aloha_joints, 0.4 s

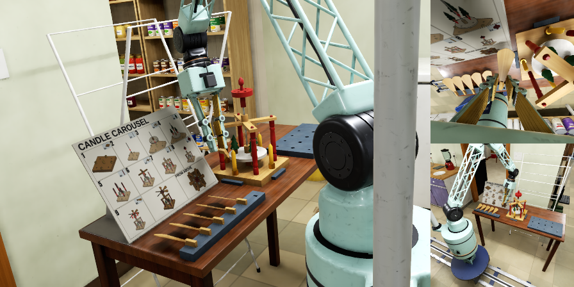R joints 40 32 110 1 57 -7, 484 -379 159, -25 23 -94, -57 -82 -5, 23. Torso joints 25. Base. Camera -14 801 579, 37 -87 -31, -93 -36 -11
[0.705, 0.555, 1.926, 0.018, 1.002, -0.117, 0.13, 0.025, 0.000, 0.000, 0.000]

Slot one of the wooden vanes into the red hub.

[0.797, 0.554, 1.731, 0.169, 1.191, -0.243, 0.00, 0.025, 0.000, 0.000, 0.000]
